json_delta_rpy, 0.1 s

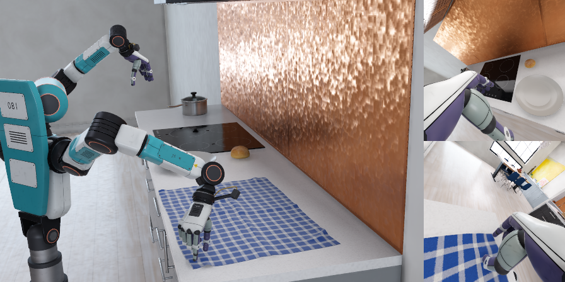R -16 -735 942, 0 0 -100, -99 -11 1, 25, tips 15 17 122, 15 77 123, 7 36 86, -9 31 78, -19 32 70. L 560 -54 1314, 0 0 -100, -100 0 0, 93, tips 15 10 122, 21 -103 119, 4 -105 123, -13 -106 119, -28 -102 98. Camera -1073 -1524 1615, 79 55 -26, 56 -83 -5

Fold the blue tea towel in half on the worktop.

{"right": {"position": {"x": 0.0, "y": 0.0, "z": -4.5}}}
